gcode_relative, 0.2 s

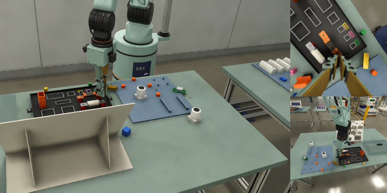R 566 -393 856, 0 1 -100, -71 71 1, 9. Base. Camera 1671 -718 1617, -74 37 -56, 38 92 10

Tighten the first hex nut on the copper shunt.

G91 G1 X1.6 Y-1.6 Z-0.9 A0.1 B0.3 C-10.3 S23.9
